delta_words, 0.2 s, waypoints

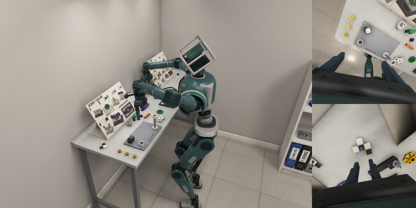R -109 999 1951, 0 100 -1, 75 0 67, 29. L -121 831 1241, 0 100 0, 20 0 98, 110. Base. Camera 1096, -1 52 85, 100 3 0

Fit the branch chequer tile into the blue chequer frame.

R left 20 down 14 away 21 cw 5 L right 0 tipaway 0 B500499500
